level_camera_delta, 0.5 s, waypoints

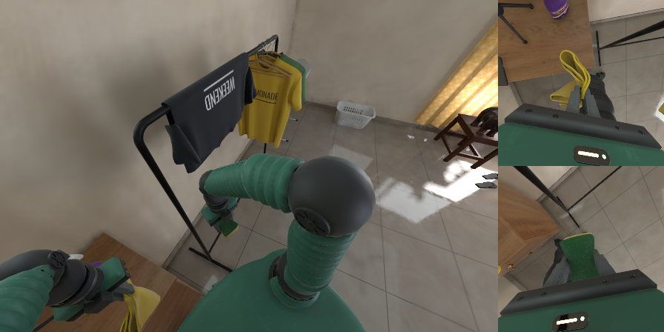R -87 628 267, 2 100 1, 74 -2 67, 52. L -322 563 48, 1 100 1, 73 -2 68, 8. Base. Head -43 49. Camera 842, 1 75 67, 100 -1 0

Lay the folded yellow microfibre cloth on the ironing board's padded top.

R514503512499500502499 L515496513498501502496 B493374446
